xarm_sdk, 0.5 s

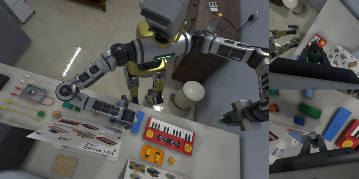R 344 -267 106, -3 -7 -100, -1 100 -7, 24. L 488 177 352, -1 0 -100, 98 -18 -1, 33. Base. Camera 478 -294 937, -37 16 -92, 27 96 6
right.set_servo_cartesian([344.4, -267.4, 105.7, -176.0, -1.5, -179.6])
right.set_gripper_position(187)
left.set_servo_cartesian([487.7, 177.3, 352.2, -179.7, -0.1, 79.7])
left.set_gripper_position(251)
base.move(0.0, 0.0, 0.0)

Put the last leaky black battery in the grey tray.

right.set_servo_cartesian([273.7, -374.6, 106.6, -174.3, 0.3, -201.9])
right.set_gripper_position(2)
left.set_servo_cartesian([487.6, 177.4, 352.5, -179.7, -0.2, 79.7])
left.set_gripper_position(175)
base.move(-0.3, 0.0, 0.0)
